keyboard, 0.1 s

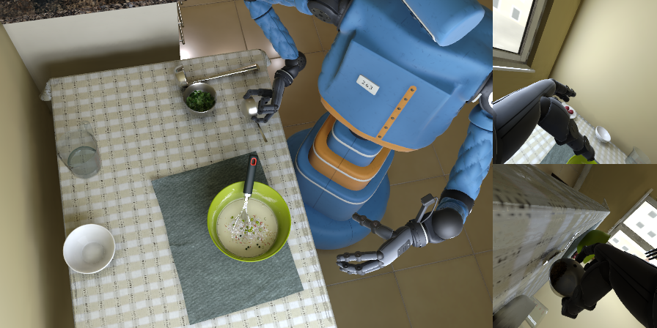R 133 1586 855, -95 10 -31, 32 22 -92, 39, tips 17 8 120, 27 81 115, 6 45 63, -14 43 56. L 332 1198 313, -87 38 32, 39 13 91, 96, tips 17 13 122, 29 -106 124, 6 -107 125, -18 -107 121. Camera 1658, 7 92 38, 100 -8 0

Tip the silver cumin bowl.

R> s1 x15
